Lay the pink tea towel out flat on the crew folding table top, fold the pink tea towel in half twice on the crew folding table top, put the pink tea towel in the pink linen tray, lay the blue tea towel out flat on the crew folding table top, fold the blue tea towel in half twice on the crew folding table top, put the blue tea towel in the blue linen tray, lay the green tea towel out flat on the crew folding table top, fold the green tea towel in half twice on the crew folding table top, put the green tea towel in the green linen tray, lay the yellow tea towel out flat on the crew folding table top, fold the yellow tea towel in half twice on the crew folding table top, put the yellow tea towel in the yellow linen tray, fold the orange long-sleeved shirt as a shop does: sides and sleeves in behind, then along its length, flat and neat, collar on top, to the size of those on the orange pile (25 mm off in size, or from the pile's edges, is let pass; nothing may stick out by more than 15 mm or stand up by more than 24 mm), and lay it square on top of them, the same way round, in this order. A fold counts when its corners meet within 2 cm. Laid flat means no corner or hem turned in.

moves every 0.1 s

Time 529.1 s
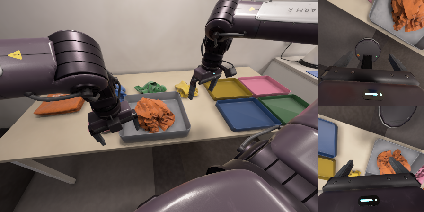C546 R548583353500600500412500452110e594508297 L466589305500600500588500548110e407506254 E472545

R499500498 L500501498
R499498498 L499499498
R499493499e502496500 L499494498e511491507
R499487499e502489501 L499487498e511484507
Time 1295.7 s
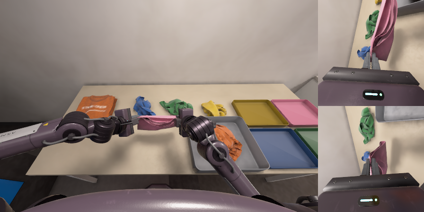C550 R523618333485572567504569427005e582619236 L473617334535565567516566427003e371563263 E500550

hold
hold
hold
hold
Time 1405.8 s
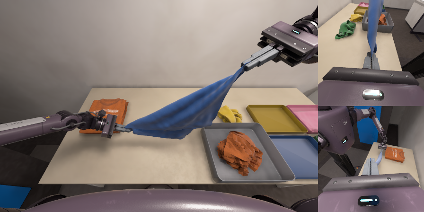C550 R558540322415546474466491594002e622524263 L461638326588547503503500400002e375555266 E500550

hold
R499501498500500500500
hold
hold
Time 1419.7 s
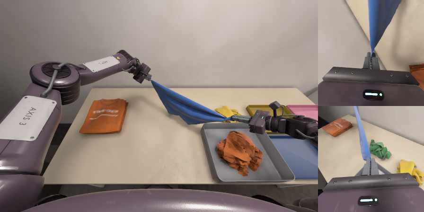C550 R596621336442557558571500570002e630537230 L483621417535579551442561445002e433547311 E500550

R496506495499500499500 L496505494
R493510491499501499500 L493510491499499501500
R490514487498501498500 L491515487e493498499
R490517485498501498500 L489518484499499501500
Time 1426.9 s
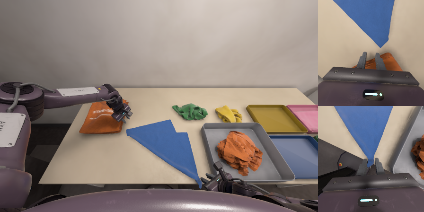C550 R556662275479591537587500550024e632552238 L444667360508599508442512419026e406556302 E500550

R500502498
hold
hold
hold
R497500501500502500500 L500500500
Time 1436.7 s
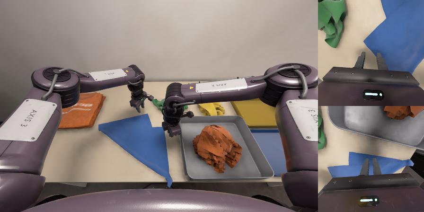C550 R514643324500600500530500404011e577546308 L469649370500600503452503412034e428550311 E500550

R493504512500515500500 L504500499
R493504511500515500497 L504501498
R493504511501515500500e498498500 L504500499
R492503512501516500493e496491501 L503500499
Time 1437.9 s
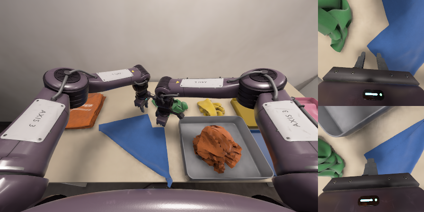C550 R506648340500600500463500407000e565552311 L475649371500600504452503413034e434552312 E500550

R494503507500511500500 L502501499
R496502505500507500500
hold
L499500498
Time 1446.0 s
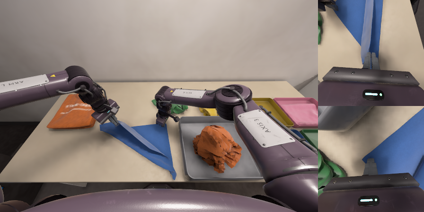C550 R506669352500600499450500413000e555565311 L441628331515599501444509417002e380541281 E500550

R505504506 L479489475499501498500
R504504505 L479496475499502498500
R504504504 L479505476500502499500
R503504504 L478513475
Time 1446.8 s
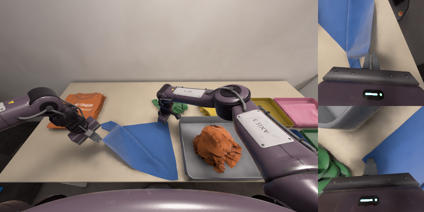C550 R509669356500600500450500413000e554565311 L423635310515599501441510420002e368548254 E500550

R502504503 L478520476500501501500
R503504503 L479520477500502501500
R503504503 L481520479500502501500
L482520480500501502500
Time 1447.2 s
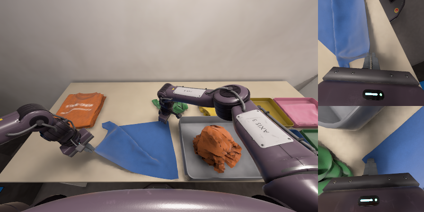C550 R510669357500600500450500413000e553565311 L415643300514599500439509421002e366551243 E500550

R501504501 L484519481500501502500
L485518482500502502500
L486518484500502502500
L486518485501501502500
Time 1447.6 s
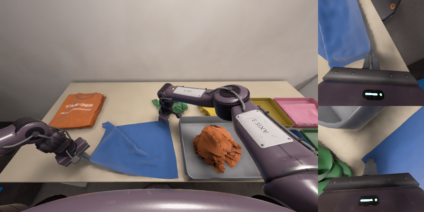C550 R510669358500600500450500413000e553565312 L409651293511599500437507423002e366553235 E500550

L485519484501501502500
L486518484500502502500
L487516486500502502500
L490512489
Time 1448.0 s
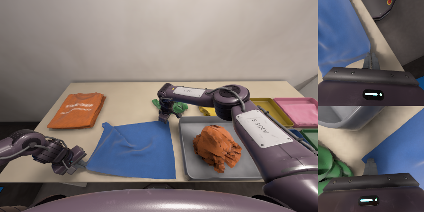C550 R510669358500600500450500413000e553565312 L403658286508600500435505424002e366553230 E500550

L493508493500500501500
L496504496
hold
hold
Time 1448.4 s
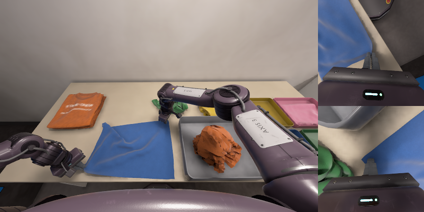C550 R510669358500600500450500413000e553565312 L402659285507600500435505424002e367553229 E500550

hold
hold
L500503500
L500503501
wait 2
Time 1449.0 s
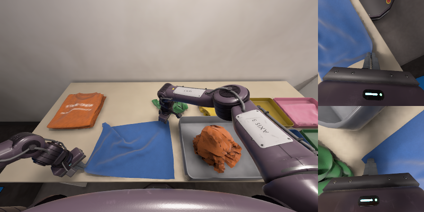C550 R510669358500600500450500413000e553565312 L402659286507600500435505424002e366553229 E500550

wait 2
R501504500 L498503498500501500500
R502504500 L497506496
R503504499 L496509494500501501500
R503503499 L494510491500501503500
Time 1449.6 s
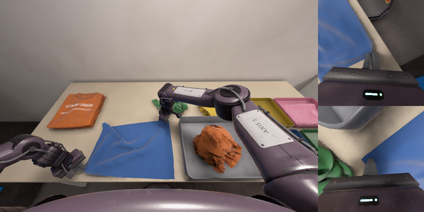C550 R510669358500600500450500413000e554565312 L402660285507600500434504425002e367553229 E500550

R504503500 L494512490500501503500
R505503500 L493512489500501502500
R505503500 L493512490501501502500
R504503499 L494511490501501502500e500496502
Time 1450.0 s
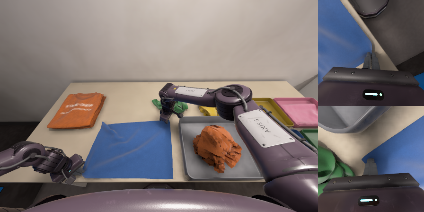C550 R512669358500600500450500413000e555565311 L399665280502600500433502426003e367552228 E500550

R503504499 L496508493500501502500
R502504500500501500500 L498505495
L498503498
hold
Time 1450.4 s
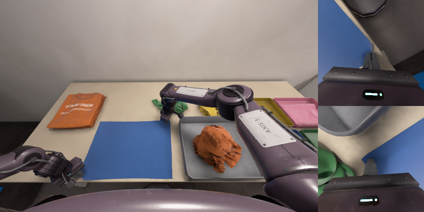C550 R512670358500600500450500414000e556565312 L398667278500600500432500427002e367551228 E500550

hold
R501504499 L499504499
L500505499500500500504
R501503499 L500505499
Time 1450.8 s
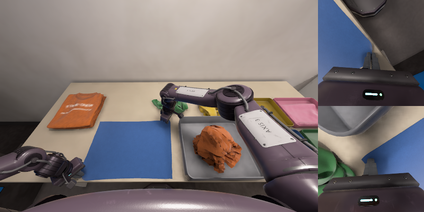C550 R513670358500600500450500414000e556565311 L398668278500600500432500427002e366552229 E500550

L499503499500500500505
R501502499
L499502499500500500504
hold
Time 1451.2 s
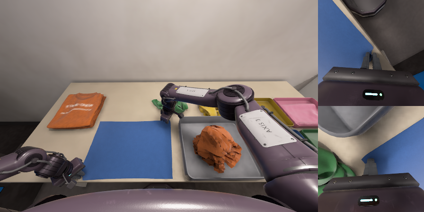C550 R513670358500600500450500414000e556565311 L398669278500600500432500427009e366552229 E500550

R500501499 L499502499500500500503
hold
R500500500 L499501499500500500503
hold
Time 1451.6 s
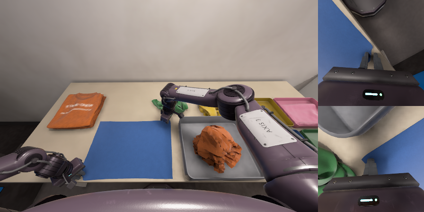C550 R513669358500600500449500414000e556565311 L398668277500600500432500427015e366551229 E500550

L499501499500500500503
R499499499
L498502499500500500503
R499499500
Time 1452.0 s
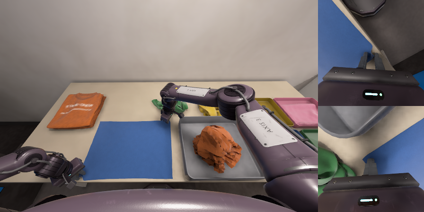C550 R513669358500600500449500414000e556564311 L398668277499600500432500427021e366551229 E500550

R499499499 L498502499500500499503
R499499499
L499501499501500500503
R499499500
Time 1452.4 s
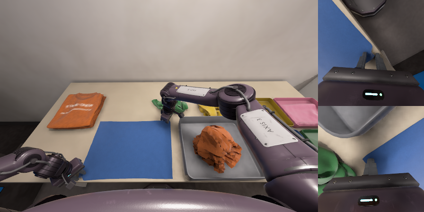C550 R513668358500600500449500414000e557564311 L398668277500600501432500427027e366551228 E500550

L499502498500500500503
hold
R499500499
R499497499 L497501498
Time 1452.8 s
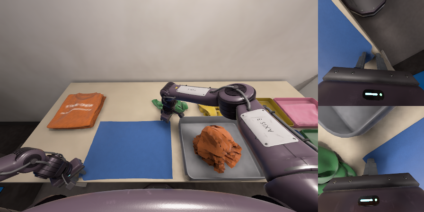C550 R513668358500600500449500414000e557564311 L398668277500600500432500427030e366551228 E500550

R499493499 L495502496
R499491499 L495502494
R499490499 L495502494
R499490499 L494502494
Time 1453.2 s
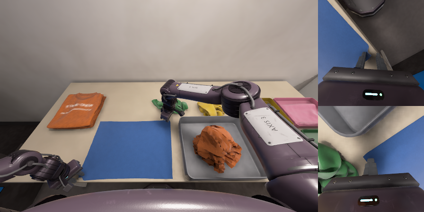C550 R513663358500600500449500414000e558562312 L396668275500600500432500427030e367551226 E500550

R499491499 L494502494
R499491499 L494501494
R499490499 L494499495
R497486496 L495491496
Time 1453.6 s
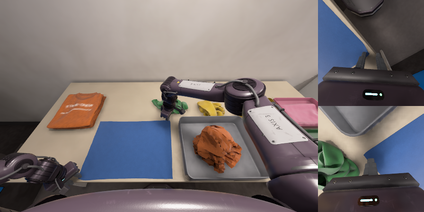C550 R513659357500600500449500414000e560559312 L393667273500600500432500427030e367550222 E500550

R495482493e511485500 L496483496
R494479491 L498477497
R495478491 L498476498
R496481492 L498479498
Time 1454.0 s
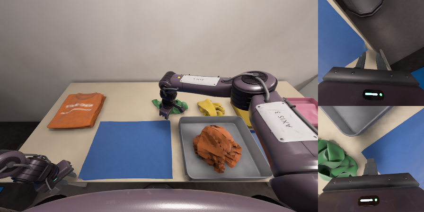C550 R511651354500600500449500414000e562554312 L393658272500600501432500427030e369548214 E500550

R496486494 L498485499
R497493496 L499493499
hold
R498500499
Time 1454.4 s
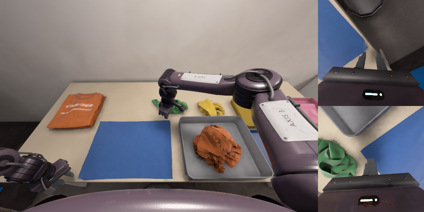C550 R510647353500600500449500414000e563552312 L393653272500600500432500427030e370547212 E500550

L499502499
hold
hold
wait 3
R498501498500498500500 L500501501500502500500e500506501
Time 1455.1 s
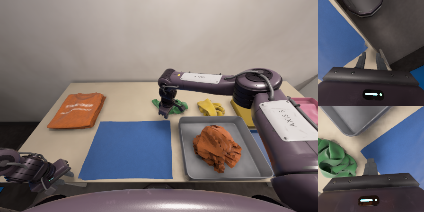C550 R510646353500600500450500414000e563551312 L393653272500600500432500427030e370547212 E500550

R497500495500495500514e507496499 L503499505500503500500e498508506
R495499491500490500508 L506497512500505500500
R492498489501486500511 L509496520500507500505
R493500486500484499500 L510496524500509500500
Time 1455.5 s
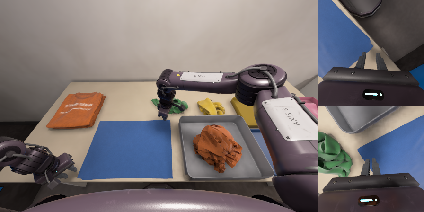C550 R508644349500600500465500406006e564549312 L396650279500600500425500433030e369548217 E500550

R492499485500483500509 L511495526500509499500
R492498484500482500500 L512495525500509499500
R492498484500482500505 L512495525500510500503
R492499483500482500500 L512494525500510500500
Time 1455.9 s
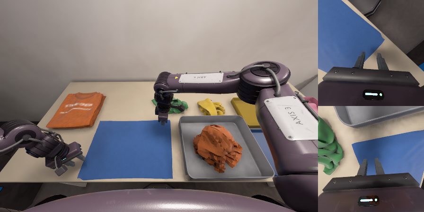C550 R505643342500600500491500400022e564547312 L402647291500600500416500445035e366550230 E500550

R492499484500483500505 L512494524500509500500
R492499484500483500500 L511495524501509500500
R492499484500483500506e503491499 L511496525500509500500
R492499484500482500500 L511495525500510500500
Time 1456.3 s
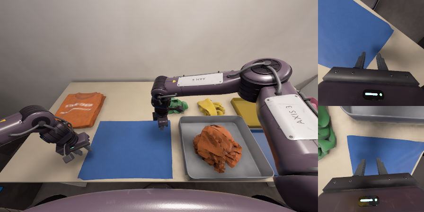C550 R502643335500600500518500402033e563545312 L407645302500600500409500458033e366552243 E500550

R492499486500483500500 L510495523500509500500
R494500491500490500500e507503499 L505497514500505500500
Re509511499 L501500504500502500504
R499500498e513514499 L499501499
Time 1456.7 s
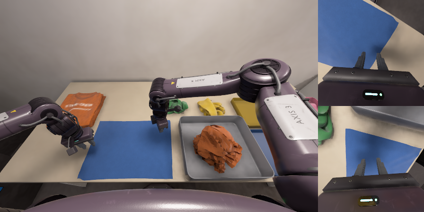C550 R500643332500600500530500405033e563545312 L409643307500600500407499464033e367552250 E500550

R496500494500494500504e508507498 L505500506501503499500
R492501489500487499500 L512500515501508499500e506503526
R488500486500483499500 L515500519500510500497
R486499485500483500500 L515499521500510500500
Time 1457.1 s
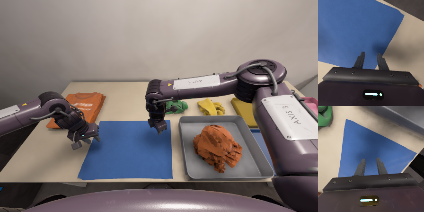C550 R497642327500600500548500413036e561546312 L415642314500600500403500475037e369552257 E500550

R487502484500483500504 L516502518500510500500
R488501484500482500497 L516501518500510500500
R488501484500482500500 L516501518500510500500
R487501484500483500500 L516501518500511500500
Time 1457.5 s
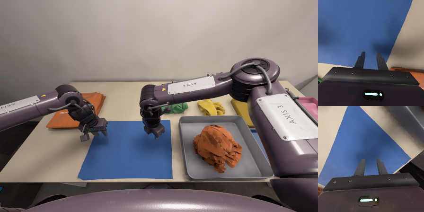C550 R492642321500600500568500426034e557545312 L422642321500600500401500488034e373553269 E500550

R487501485500483500500 L516501519500510500500e516494531
R487501485500482500500 L517500520501510499500e517490531
R488501485500482500500 L516500520501510500500e519492529
R488500484500482500500 L516501519500510500500
